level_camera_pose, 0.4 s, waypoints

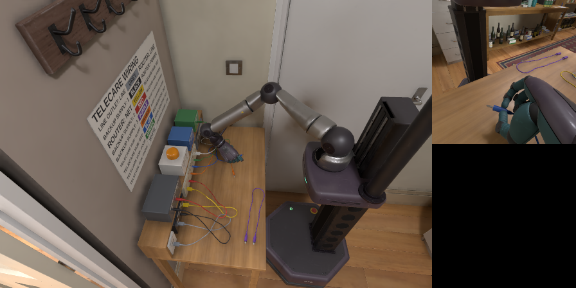R 61 997 819, 42 87 24, 49 0 -87, 0, tips 18 35 106, 20 55 108, 7 45 63, -10 42 56, -22 42 51. Base. Camera 1845, -5 73 68, 100 6 0
R515749455542587524549500413000t500500500i500500500m500500500r500500500l500500500 B500500500

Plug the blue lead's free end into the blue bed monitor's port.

R510743456522588542588500453000t500506497i500494496r500501499l500499501
